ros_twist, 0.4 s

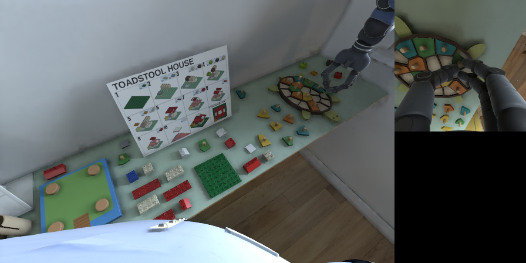R 870 -443 77, -1 0 -100, -57 -82 1, 0, tips 0 -13 176, 15 12 178, -15 4 176. Base. Camera 128 9 611, 56 13 -82, 22 -97 -1

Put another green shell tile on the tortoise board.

twist: {linear: {x: 0.005, y: -0.007, z: -0.043}, angular: {x: 0.00, y: 0.00, z: 0.00}}
gripper: {position: 0.000}
thumb: {thumb_x: 0.000, thumb_y: 0.000, thumb_z: 0.000}
index: {index_x: 0.000, index_y: 0.000, index_z: 0.000}
middle: {middle_x: 0.000, middle_y: 0.000, middle_z: 0.000}
cmd_vel: {linear: {x: 0.000, y: 0.000}, angular: {z: 0.000}}
